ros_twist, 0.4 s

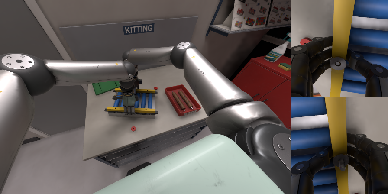R 667 -163 912, 10 -5 -99, 89 -43 11, 14, tips 0 -16 145, 23 15 146, 0 15 146, -23 15 146. L 491 -78 929, -10 4 -99, 89 -43 -11, 14, tips 0 16 144, 23 -15 146, 0 -15 145, -23 -15 145. Base. Head -22 49. Camera 128 -32 1478, 60 -25 -76, -38 -93 0

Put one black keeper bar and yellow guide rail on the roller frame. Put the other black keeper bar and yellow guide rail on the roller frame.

right_twist: {linear: {x: 0.000, y: 0.000, z: 0.000}, angular: {x: 0.00, y: 0.00, z: 0.00}}
right_gripper: {position: 0.000}
right_thumb: {thumb_x: 0.000, thumb_y: 0.000, thumb_z: 0.000}
right_index: {index_x: 0.000, index_y: 0.000, index_z: 0.000}
right_middle: {middle_x: 0.000, middle_y: 0.000, middle_z: 0.000}
right_ring: {ring_x: 0.000, ring_y: 0.000, ring_z: 0.000}
left_twist: {linear: {x: -0.001, y: 0.000, z: -0.016}, angular: {x: 0.00, y: 0.00, z: 0.00}}
left_gripper: {position: 0.000}
left_thumb: {thumb_x: 0.000, thumb_y: 0.000, thumb_z: 0.000}
left_index: {index_x: 0.000, index_y: 0.000, index_z: 0.000}
left_middle: {middle_x: 0.000, middle_y: 0.000, middle_z: 0.000}
left_ring: {ring_x: 0.000, ring_y: 0.000, ring_z: 0.000}
cmd_vel: {linear: {x: 0.000, y: 0.000}, angular: {z: 0.000}}
head: {pan: 0.00, tilt: 0.00}
